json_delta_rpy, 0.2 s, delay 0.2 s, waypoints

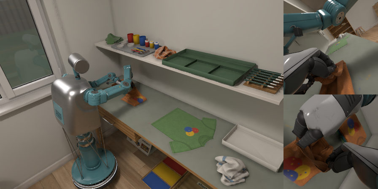R 618 -48 910, 22 -57 -80, 4 82 -57, 0, tips 15 47 121, 22 55 125, 7 53 124. L 501 -42 911, 0 -41 -91, -26 88 -40, 0, tips 15 -48 121, 22 -53 125, 7 -54 125. Base. Camera -431 -1405 1875, 55 65 -52, 73 -68 -9

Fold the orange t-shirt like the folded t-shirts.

{"right": {"position": {"x": 2.2, "y": 24.7, "z": -37.4}, "rotation": {"roll": -6.4, "pitch": -2.5, "yaw": 1.7}, "thumb": {"thumb_x": 4.7, "thumb_y": 29.5, "thumb_z": -18.0}, "index": {"index_x": -2.5, "index_y": -24.4, "index_z": -13.5}, "middle": {"middle_x": -1.3, "middle_y": -11.6, "middle_z": -6.3}}, "left": {"position": {"x": -0.5, "y": 22.5, "z": -37.4}, "rotation": {"roll": -5.6, "pitch": 0.2, "yaw": 0.0}, "thumb": {"thumb_x": 5.1, "thumb_y": -29.3, "thumb_z": -18.4}, "index": {"index_x": -3.9, "index_y": 25.0, "index_z": -14.0}, "middle": {"middle_x": -1.6, "middle_y": 14.1, "middle_z": -7.6}}, "base": {"forward": 0.0, "left": -0.4, "turn_left": 0.0}}
